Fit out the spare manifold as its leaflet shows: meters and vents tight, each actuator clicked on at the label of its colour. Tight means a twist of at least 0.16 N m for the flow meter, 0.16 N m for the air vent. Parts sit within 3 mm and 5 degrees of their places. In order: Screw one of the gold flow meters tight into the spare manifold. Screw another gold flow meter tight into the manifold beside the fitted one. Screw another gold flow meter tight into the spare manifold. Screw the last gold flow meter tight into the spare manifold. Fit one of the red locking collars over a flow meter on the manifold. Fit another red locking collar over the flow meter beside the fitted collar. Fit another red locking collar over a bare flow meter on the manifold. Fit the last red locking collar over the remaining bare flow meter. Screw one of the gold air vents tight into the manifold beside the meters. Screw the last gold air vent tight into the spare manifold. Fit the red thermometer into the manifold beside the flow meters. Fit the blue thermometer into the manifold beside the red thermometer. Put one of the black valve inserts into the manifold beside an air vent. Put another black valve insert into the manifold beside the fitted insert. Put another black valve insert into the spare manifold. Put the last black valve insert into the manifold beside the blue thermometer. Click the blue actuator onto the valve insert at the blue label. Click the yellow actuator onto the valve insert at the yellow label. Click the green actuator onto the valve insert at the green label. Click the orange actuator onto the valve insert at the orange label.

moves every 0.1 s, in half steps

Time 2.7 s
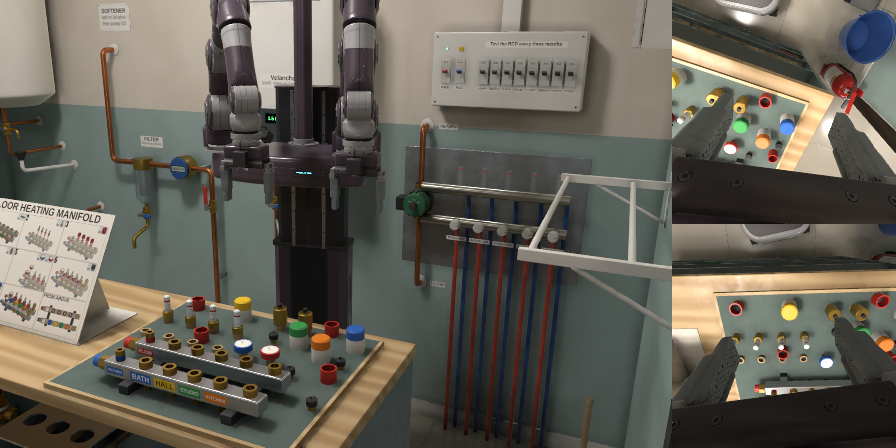C516 R455592606500600500596500473094e441482649 L518594594500600500596500473094e519478631

R499498502 L499498502
B500500502
B500501509
L499498504 B501501518
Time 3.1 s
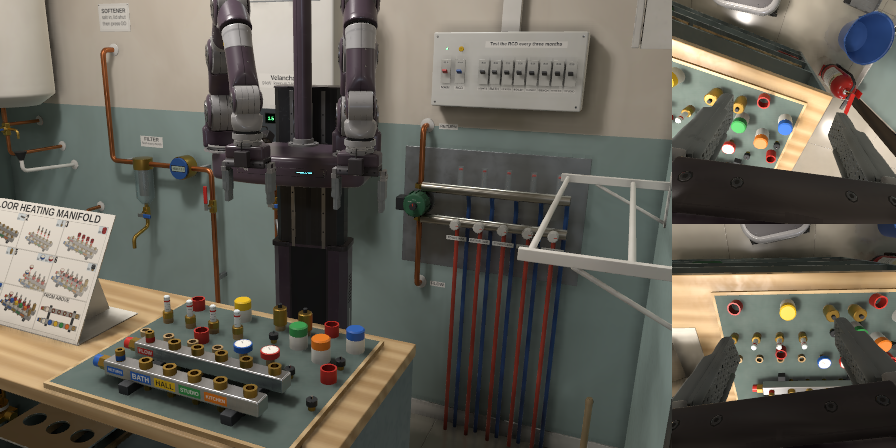C516 R456592605500600500597500474094e442482648 L520594595500600500597500474094e520478632

B502502527
B502503536
B502504544
B502504552
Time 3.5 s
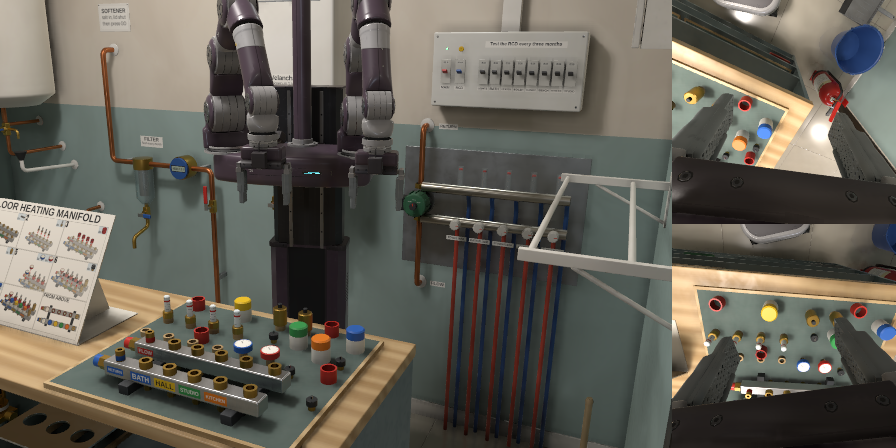C516 R466592602500600500599500485094e447482644 L531594599500600500599500485094e526477635

B502505559
B503506566
B503506572
B503506577
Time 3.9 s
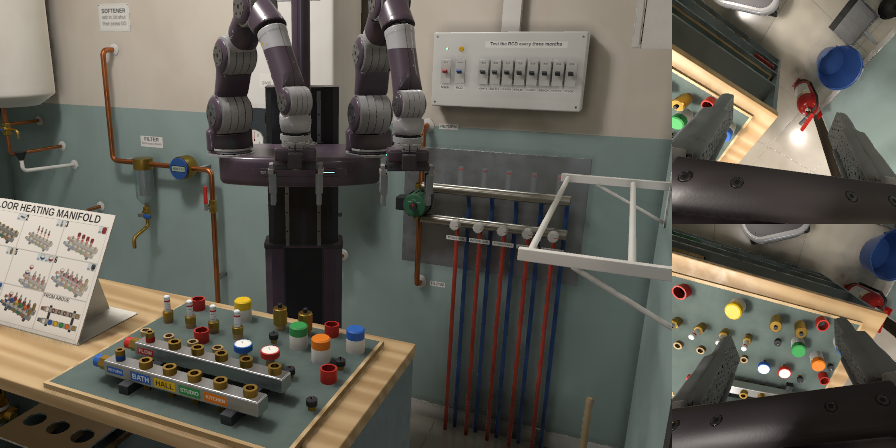C516 R486592600500600500600500505094e458482637 L550594610500600500600500505094e537477643

B503506580
B504507583
B504507585
B503507586
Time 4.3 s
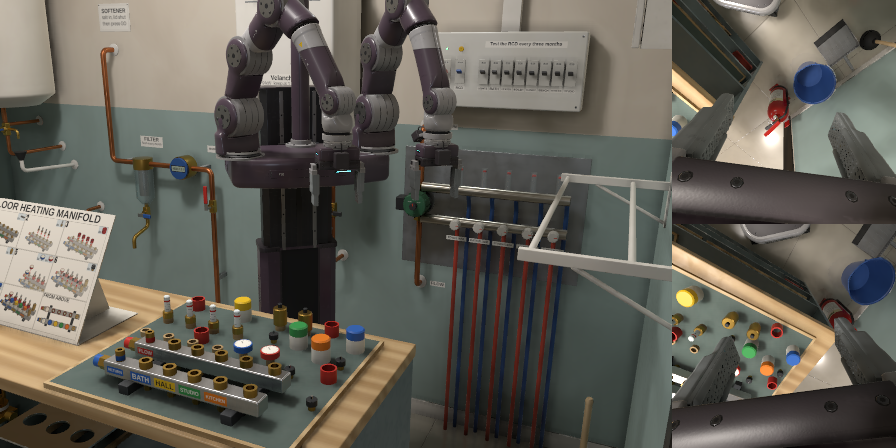C516 R510592602500600500596500529094e473482632 L570594627500600500596500529094e549477657

B503507585
B504507584
B504507582
B503506579
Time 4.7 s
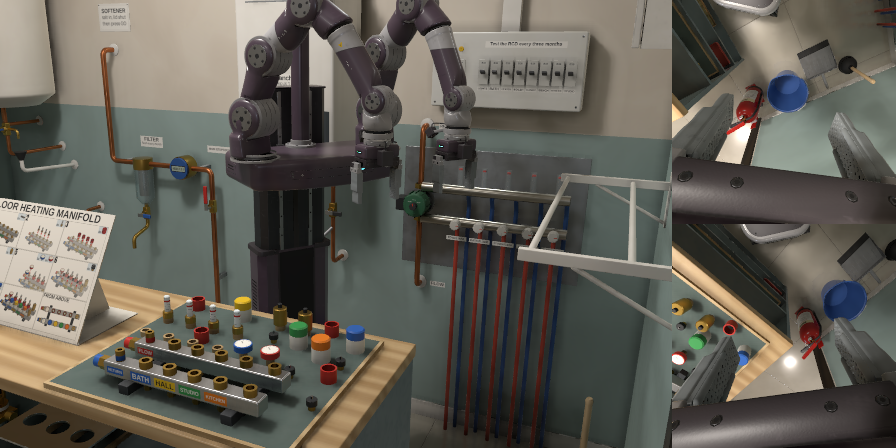C516 R533592610500600500586500551094e490482630 L585594649500600500586500551094e558477673

B503506574
R495498502 B503506570
B503505564
B502504557
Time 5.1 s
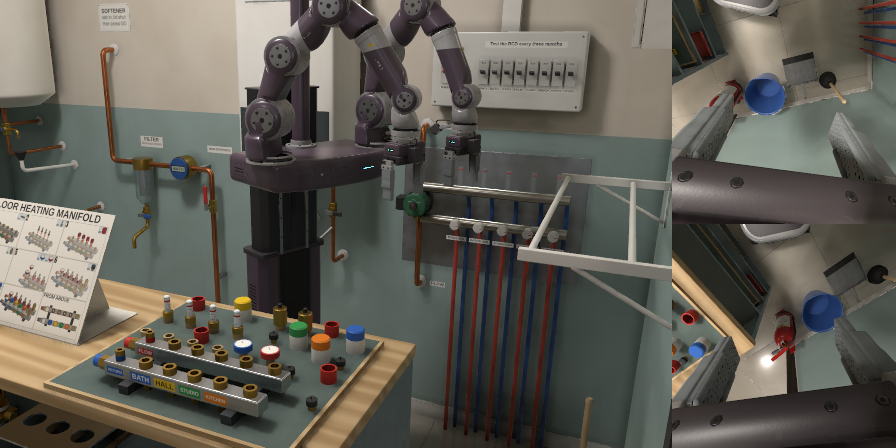C516 R549592621500600500574500567094e504482632 L593594669500600500574500567094e561477688

B502504549
B502504541
B502503533
B501502524
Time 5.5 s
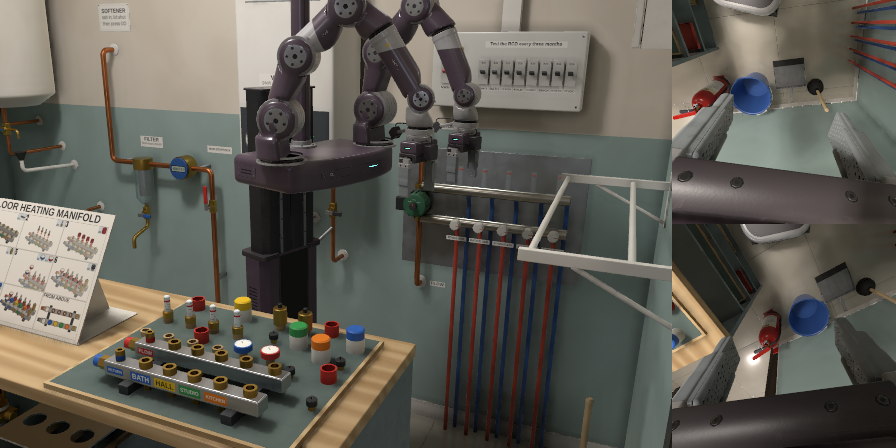C516 R557592628500600500566500575094e512482635 L595594681500600500566500575094e562477697

B500501515
B501499506
B503490501
B506479499
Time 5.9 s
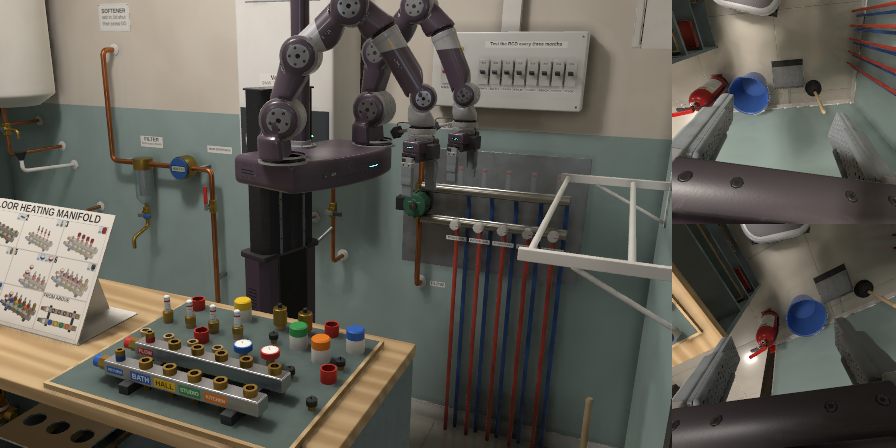C516 R558592628500600499565501576094e513482634 L595594682500600500565501576094e562477697

B507472499
B506477500
hold
hold
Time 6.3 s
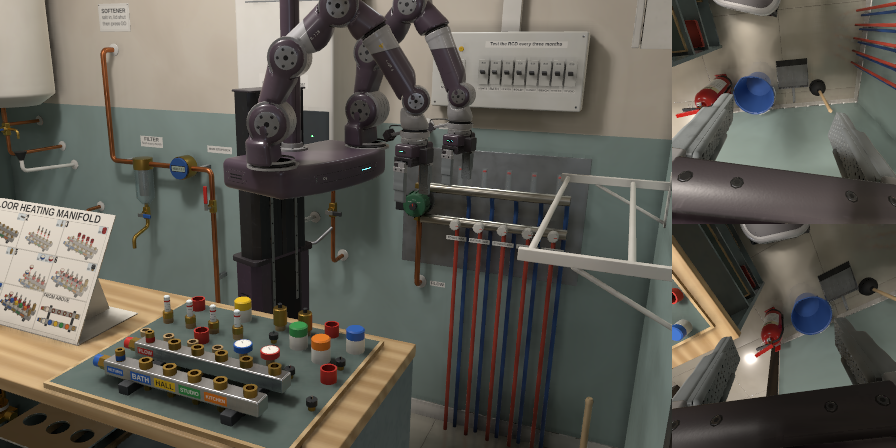C516 R553592618500600501565499576094e509482626 L590594671500600501565499576094e558477689

hold
hold
hold
hold
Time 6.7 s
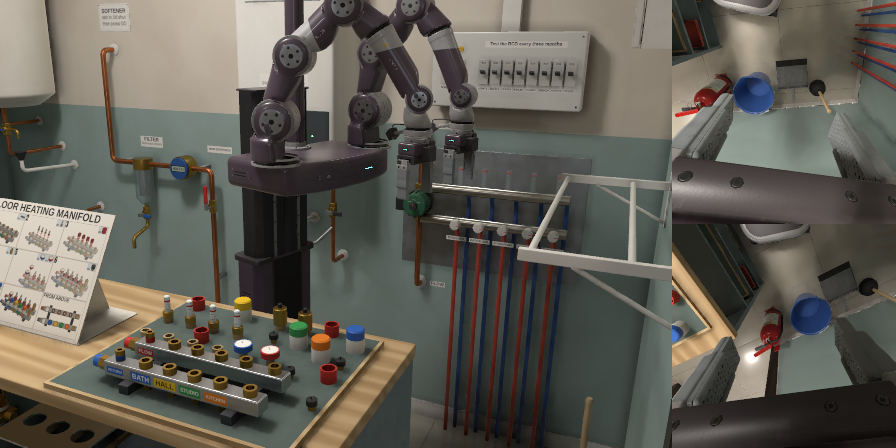C516 R555592621500600500565500576094e510482626 L592594675500600500565500576094e558477690

hold
hold
hold
hold
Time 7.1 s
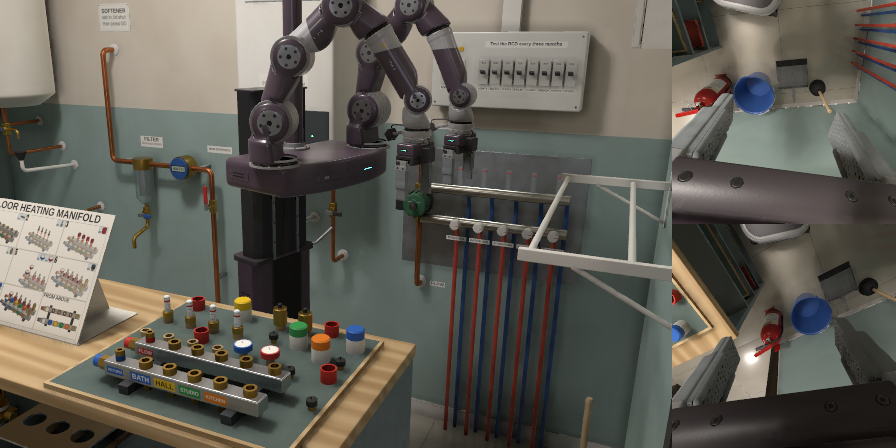C516 R554592620500600500565500576094e509482626 L591594674500600500565500576094e558477690

R492494499500504500500
R478492492500508500494
R456496480500516500500
R437504468500526500486
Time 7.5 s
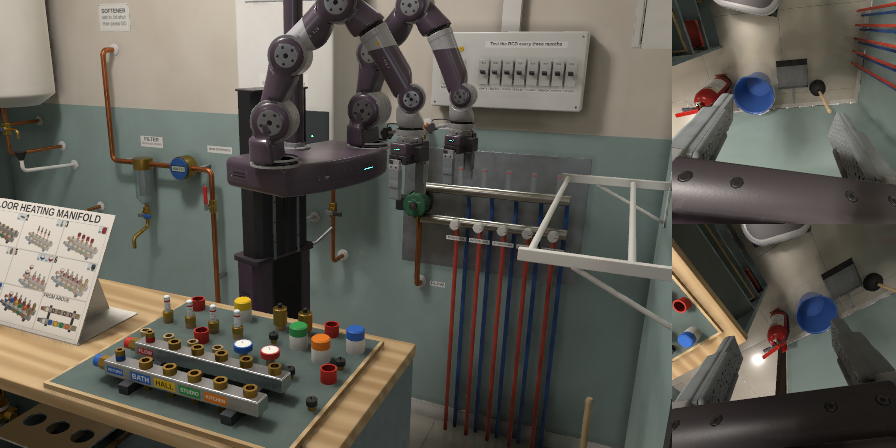C516 R548591618500600500571500570080e507480626 L591594674500600500565500576094e558478690

R415516458500536500500
R401526450500542500492
R392532447500544500500
R388536445497546501492
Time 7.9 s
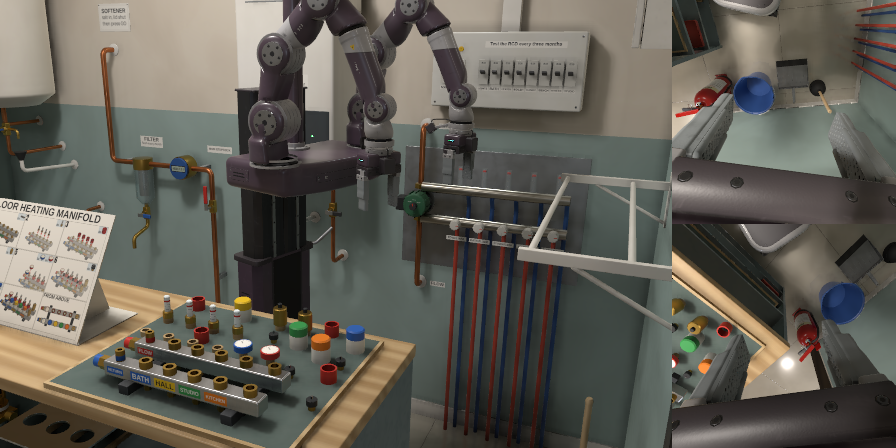C516 R528597607500600501589499546064e499478620 L591594674500600500565500576094e558478690

R388540445497546501500
R392544447499546502492
R394544448499546502500
R394544448497546501492e467528441 Le500498500
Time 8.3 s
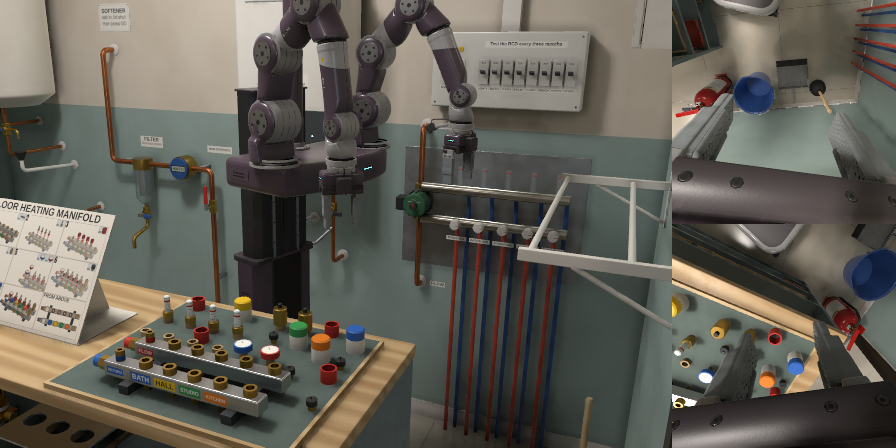C516 R507606596501600501599499514048e494481609 L591594674500600500565500576094e558478690

R392546447497546501500
R389548448497546501497
R390550446497546501500
R392554447497546501500
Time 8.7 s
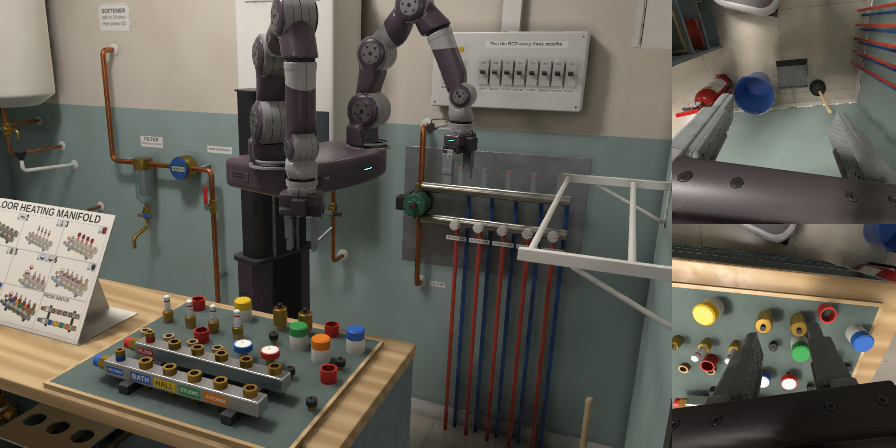C516 R484617585500600500598500481045e484489594 L591594674500600500565500576094e558477690

R395556448500544500500
R397556445499544502500
R400558448497542501500
R406558454497540501500
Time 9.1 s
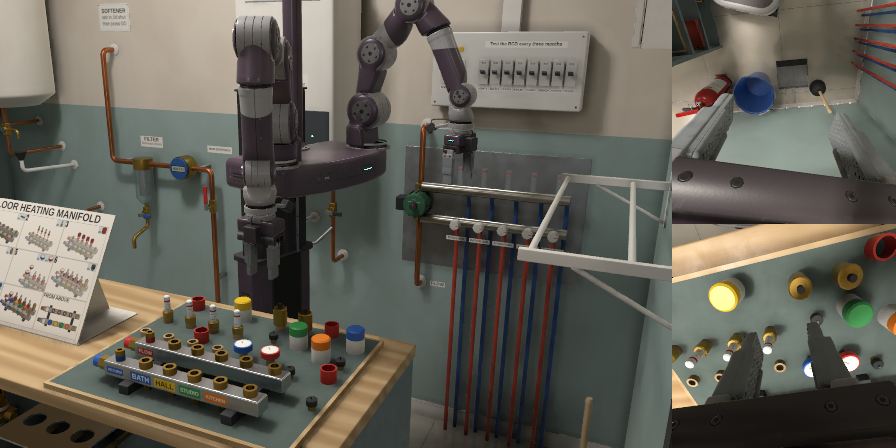C516 R463629574501600501588500452045e465500580 L591594673500600500565500576094e558477690

R422556462497534501500
R444550468497528501500
R465540480497518501500
R480530490497510501500
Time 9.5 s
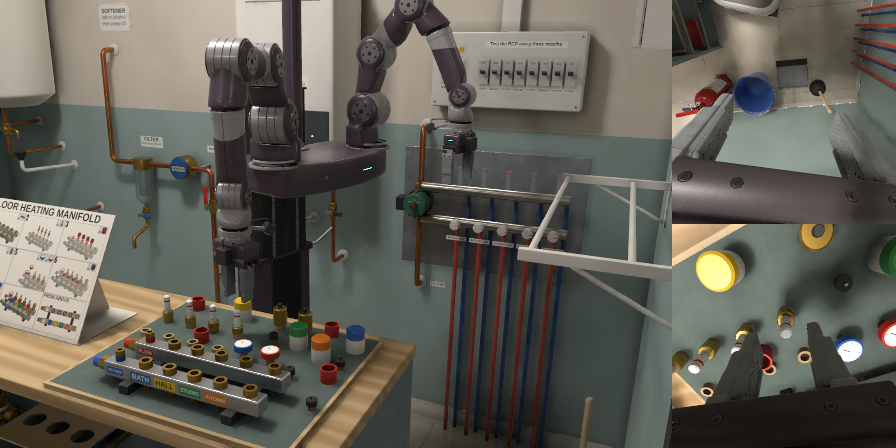C516 R452639569501600501578500438045e453511573 L591594673500600500565500576094e558477690

R491518495
R496512499
Re512512541
Re512506543
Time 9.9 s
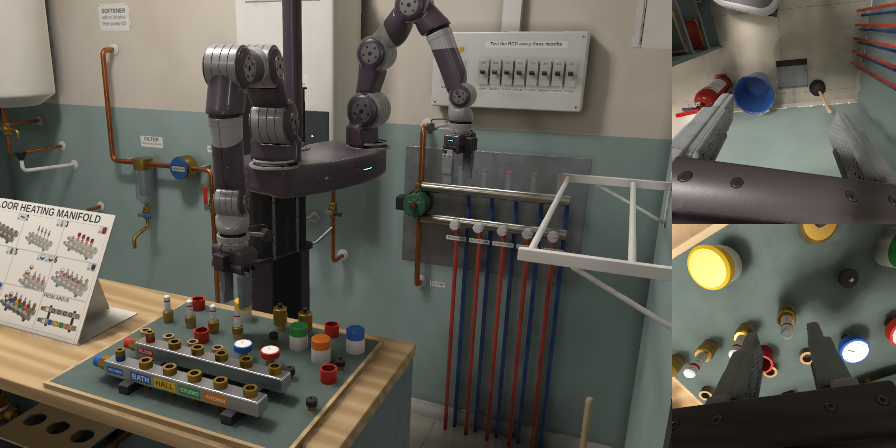C516 R451641568500600500578500437045e452514572 L591594673500600500565500576094e558477690

R500498500
Re514504544
Re512504543
Re512504543
Re511504545
R499496504
Re511502545
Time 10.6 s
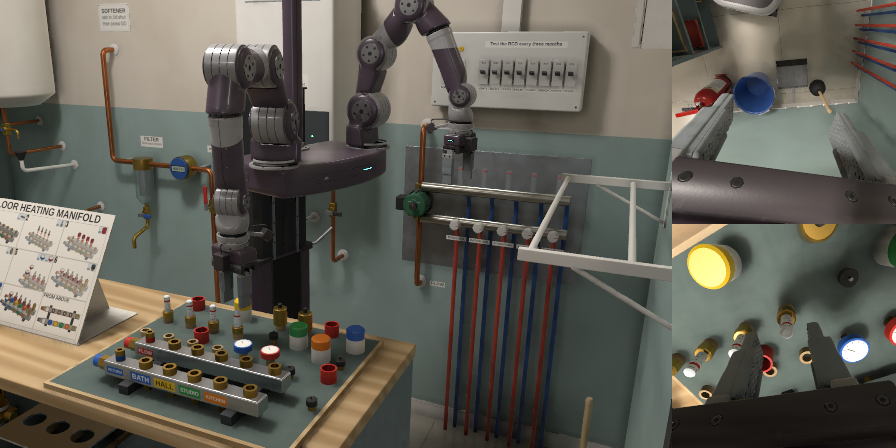C516 R451641568500600500578500437045e452514572 L591594673500600500565500576094e558477690

Re512504543
Re514506544
Re514506544
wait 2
R500512500
R500528500
R502544501
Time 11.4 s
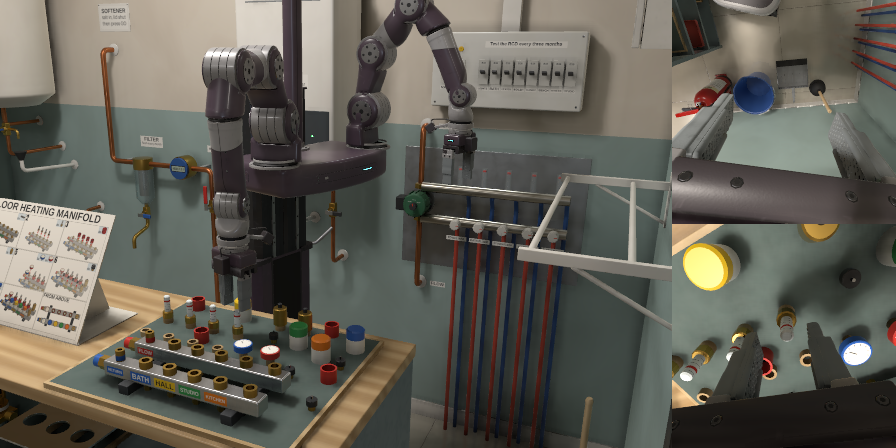C516 R451644568500600500578500437045e452517571 L591594674500600500565500576094e558477690

R501554498
R500554500
R502546501
R502532501
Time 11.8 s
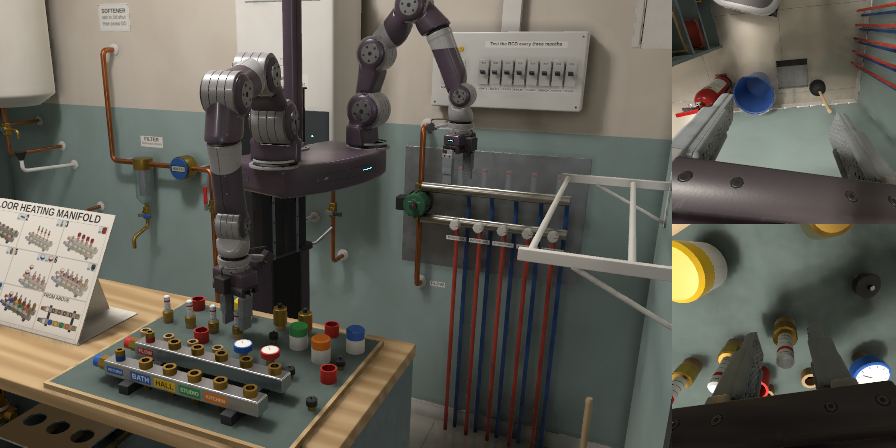C516 R451655567500600500578500437045e451528567 L591594673500600500565500576094e558477690

R499518502500500500460
R499506502500500500460
R499500502500500500461
hold
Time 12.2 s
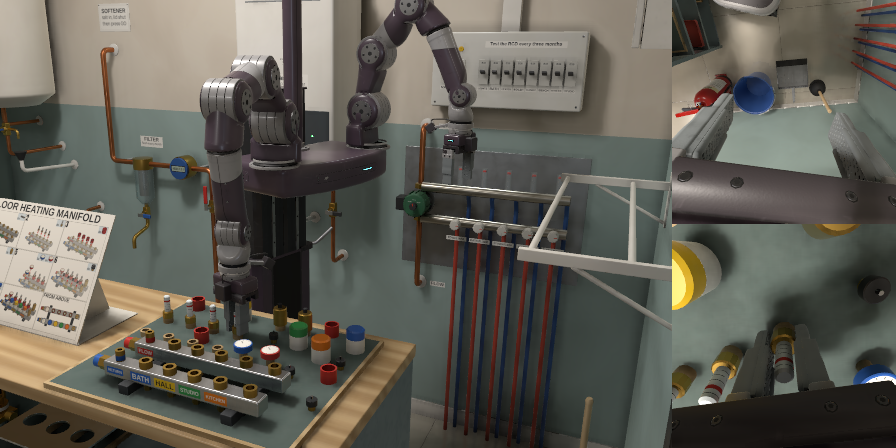C516 R451657567500600501578500437023e451530566 L591594673500600500565500576094e558477690

R501496503
R501488503
R500476500498498499500
R495458492498486499500
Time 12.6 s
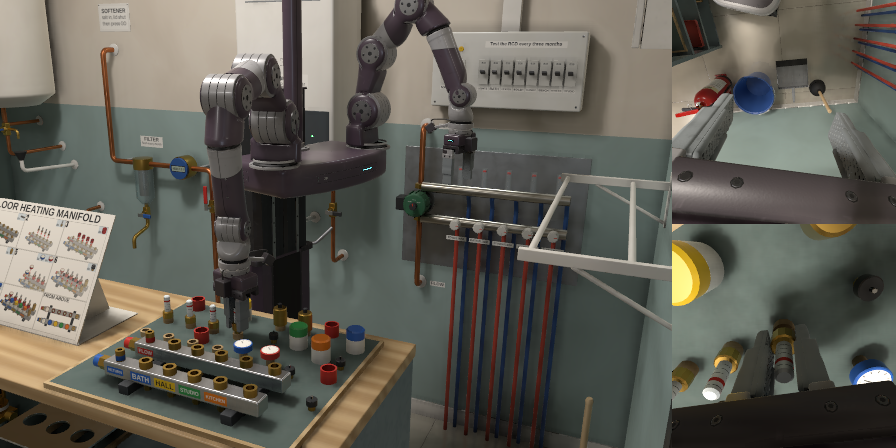C516 R451654567501600500579500438023e451528567 L591594673500600500565500576094e558477690

R485444482500466500500
R473442464500438500500
R462448452500414500500e478454490 Le500502500
R457460443502406501500
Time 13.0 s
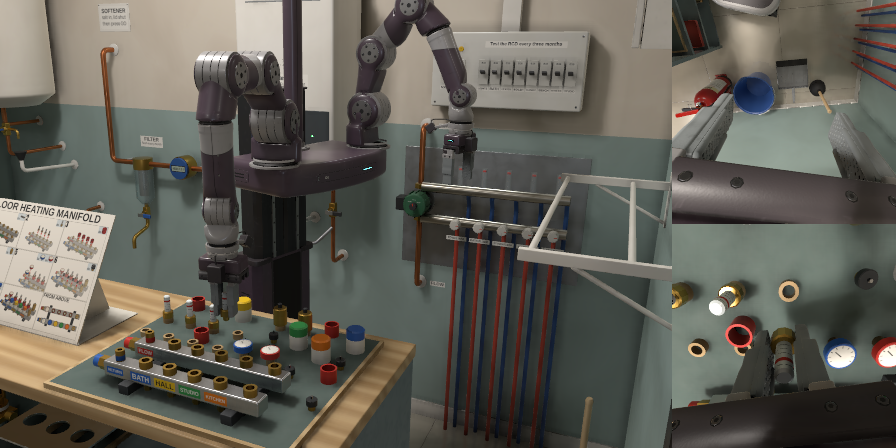C516 R445643559500600500598500482023e448517568 L591594674500600500565500576094e558478690

R456470441502406501500e476480485
R457476439500404500500e482492502
R460476440498400499500e485494505
R459480444498398499500e484504498
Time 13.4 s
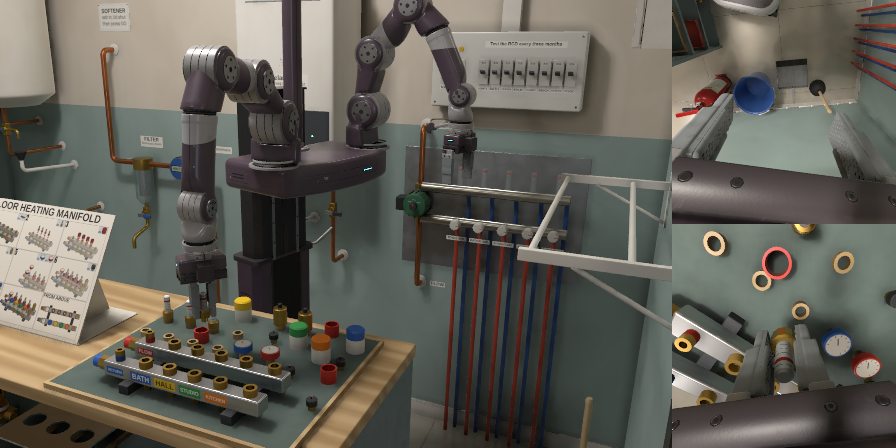C516 R437638546500600501587499550023e444514566 L591594673500600500565500576094e557478690

R457486443498398499500e482512496
R457494443497400501500e485520494 Le505498498
R458500446497402501500
R467504458499420502500
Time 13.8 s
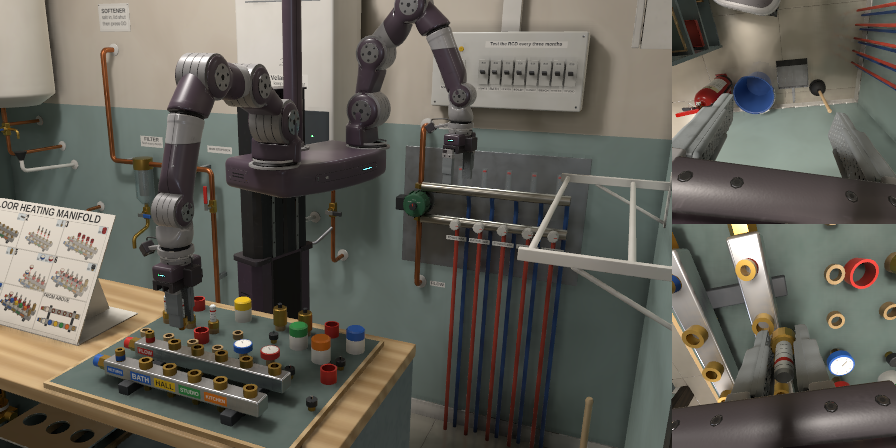C516 R428638535501600501534499594023e441518565 L591594673500600500565500576094e558477690

R477508470499444502500
R489510483497470501500
R498508495498486499500
R500504500
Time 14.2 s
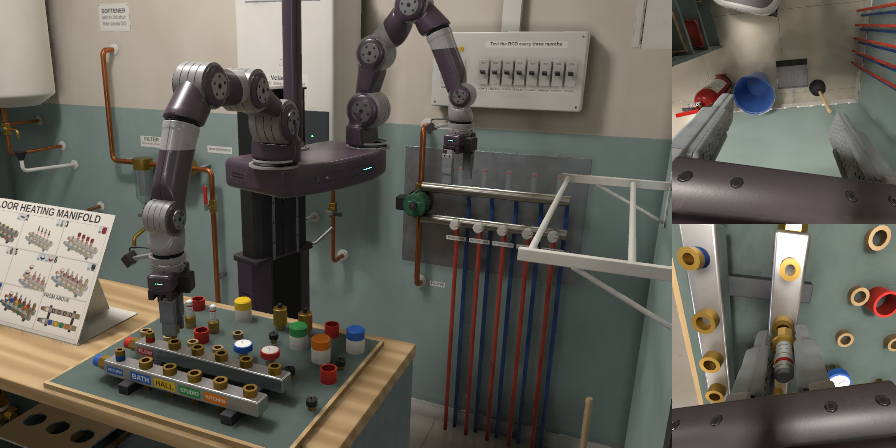C516 R426640531500600500514500599023e439522563 L591594673500600500565500576094e558477690

hold
hold
hold
R501500503
R504504501
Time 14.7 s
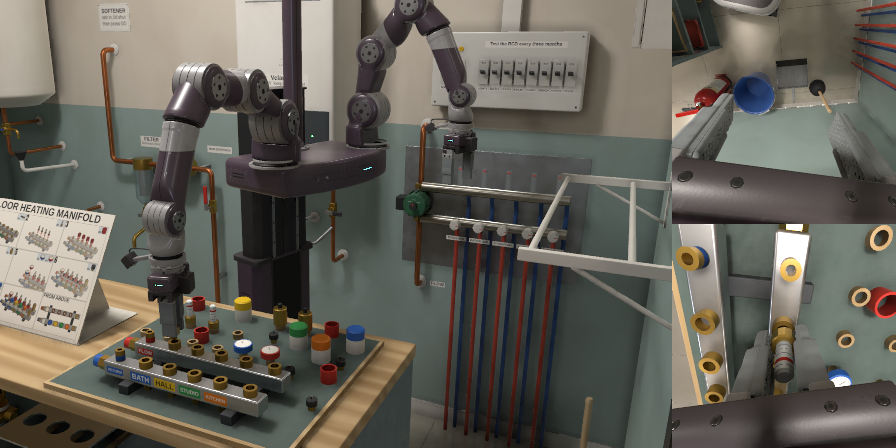C516 R426641531500600500514500599023e439523563 L591594673500600500565500576094e558477690

R504510501
R502512501
R501510503
R500506504
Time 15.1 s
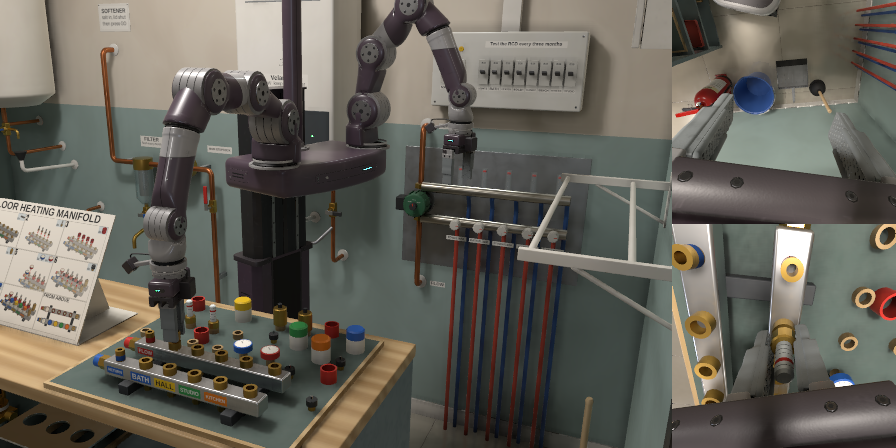C516 R426643531500600500514500599023e439525562 L591594673500600500565500576094e558477690

hold
hold
R501502503500528500500
R501502503500560500500
R501502503500588500500
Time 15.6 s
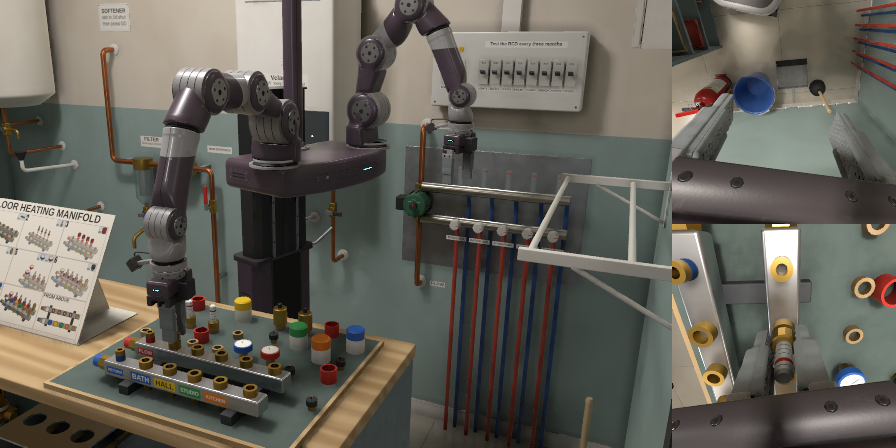C516 R426643531500600500533500594023e439525562 L591594673500600500565500576094e558477690

R501502503500606500500
R500502500500614500500
R500502500500618500500
R500502500500618500500
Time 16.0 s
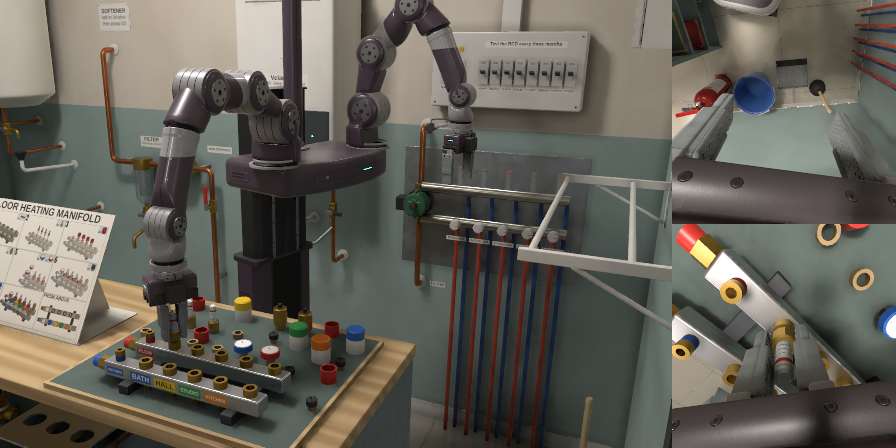C516 R426643531500600500590500543023e439525563 L591594674500600500565500576094e558477690

R499502502500616500500
R499502502500618500500
R499502502500618500500
R499502502500618500500
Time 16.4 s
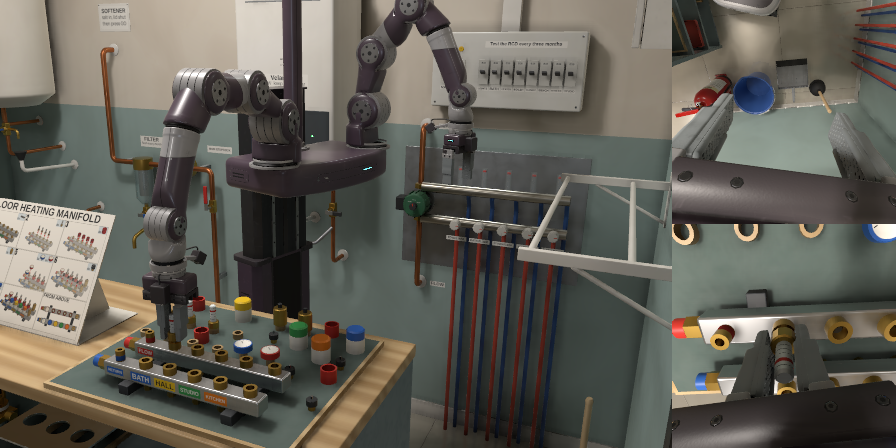C516 R426643531500600500592500461023e439525563 L591594673500600500565500576094e558477690

R499502502500616500500
R499502502500618500500
R499502502500618500500
R499502502500618500500
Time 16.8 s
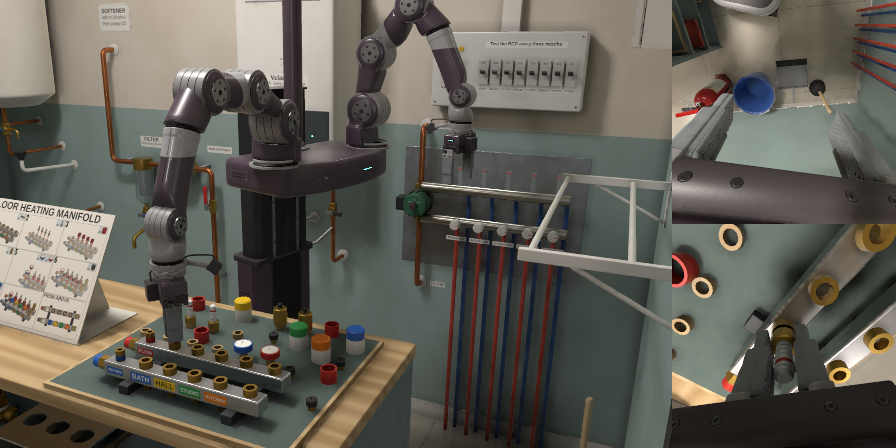C516 R426643531500600500533500406023e439525563 L591594674500600500565500576094e558477690

R499502504500618500500
R499502504500618500500
R499500504500618500500
R499500504500618500500
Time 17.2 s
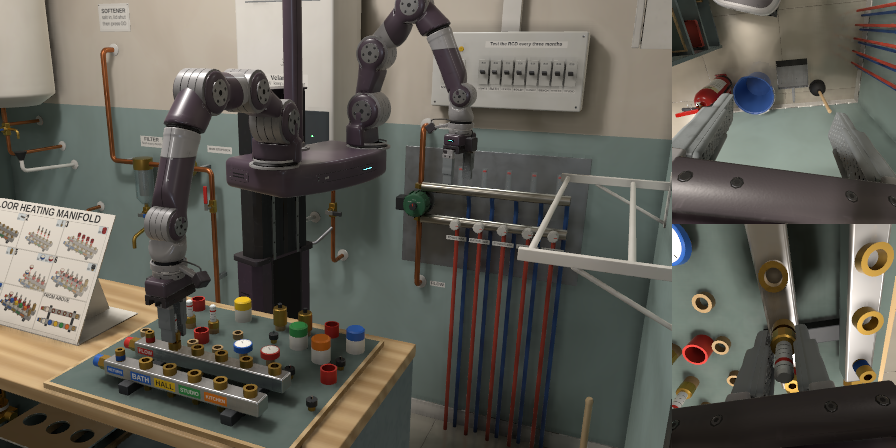C516 R426643531500600500451500413023e439525563 L591594673500600500565500576094e558477690

R499500504500616500500
R500500504500618500500
R500502504500614500500
R500502504500592500500
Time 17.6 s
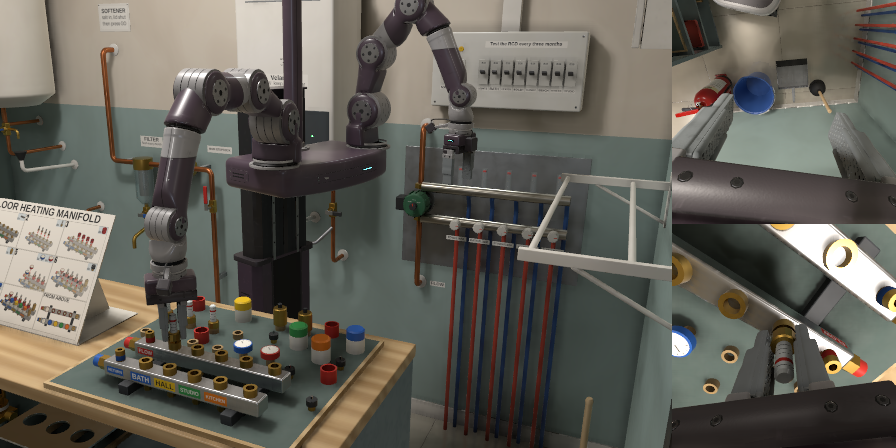C516 R426643531500600500403500477023e439525563 L591594673500600500565500576094e558477690

R500502504500564500500
R500500504500534500500
hold
hold
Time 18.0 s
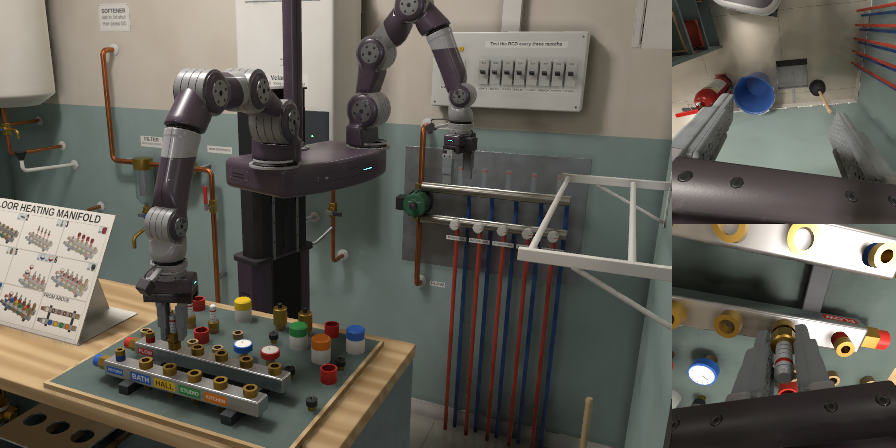C516 R426643531500600500400500507023e439525563 L591594673500600500565500576094e558477690

hold
R500502504500500500515
R500502504500500500512
hold
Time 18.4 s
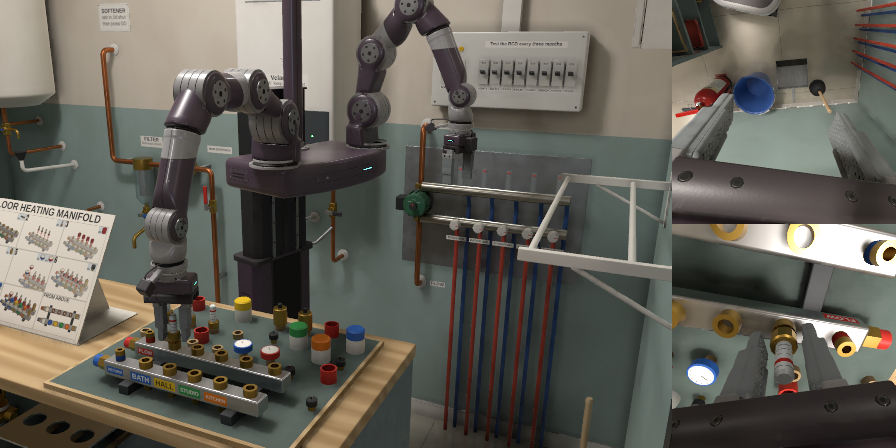C516 R426644531500600500400500507035e439526563 L591594673500600500565500576094e558477690

R499496502
R499496502500484500500
R499498502500458500500
R499498502500426500500
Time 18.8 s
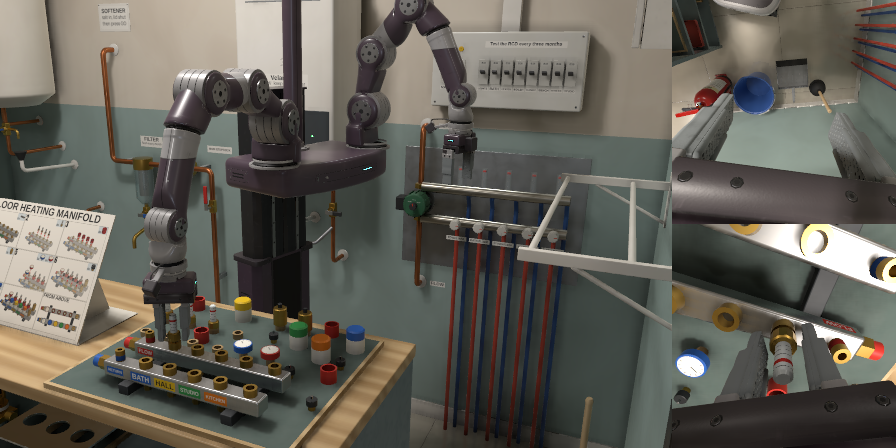C516 R426644531500600500401500487035e439526563 L591594673500600500565500576094e558477690

R501498503500400500500
R501498503499386497500
R501498503501382498500
R499496502500382500500
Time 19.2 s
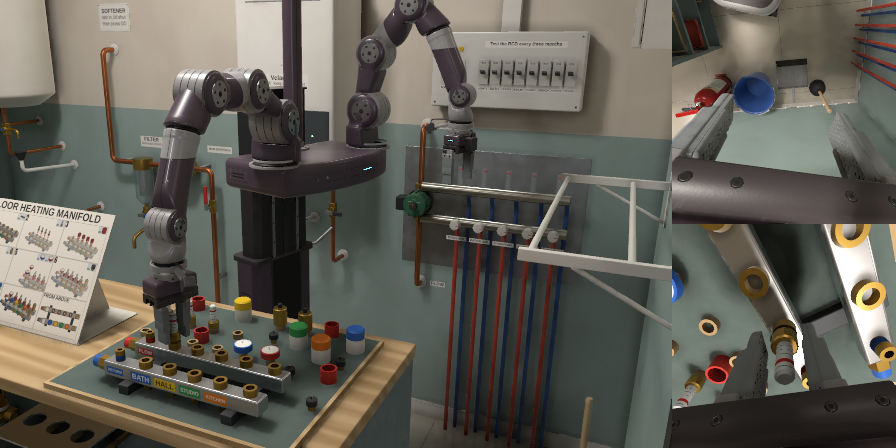C516 R426644531500600501442500419035e439526563 L591594673500600500565500576094e558477690

R499496502500382500500
R499498502500380500500
R499498502500380500500
R502498501500380500500
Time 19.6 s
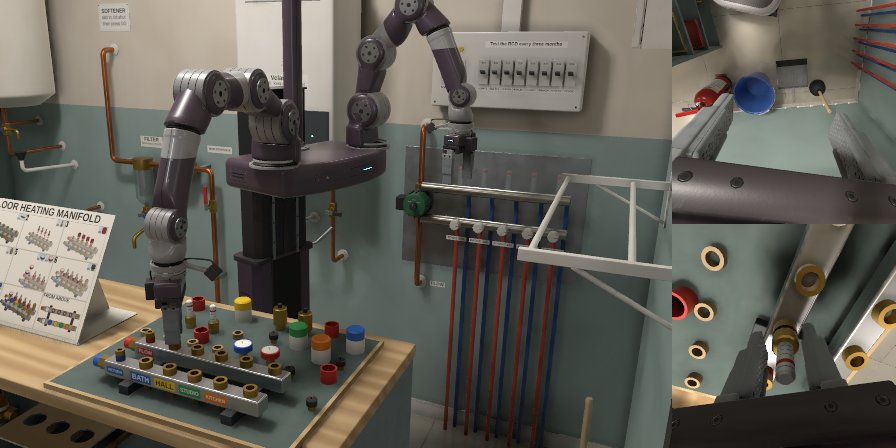C516 R426644531500600500524500403035e439526563 L591594673500600500565500576094e558477690

R502498501501382498500e496498494 Le500502500
R501498503501382498500
R499500504500382500500
R499498502498380499500
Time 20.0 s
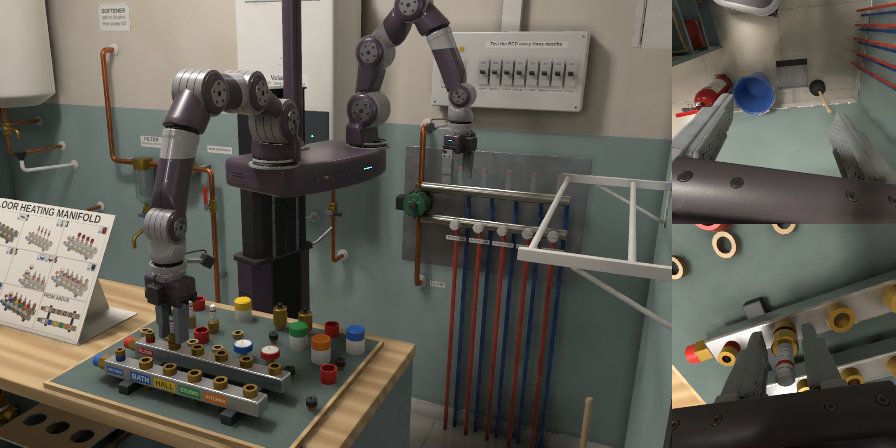C516 R426644531500600500589500454035e439526562 L591594673500600500565500576094e558477690

R502496501500380500500
R501498503500380500500
R501498503500380500500
R499498502500382500500
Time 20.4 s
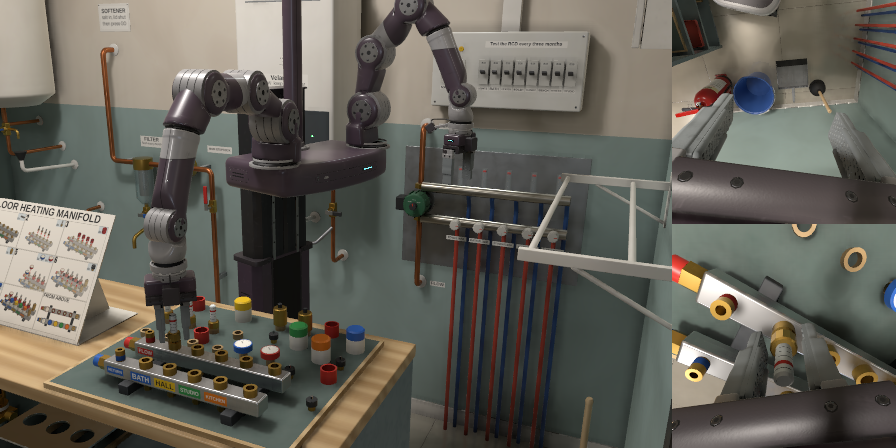C516 R426644531500600500592500538035e439526562 L591594673500600500565500576094e558478690

R499496502500382500500
R501496503500380500500
R501496503498380499500
R501498503498380499500
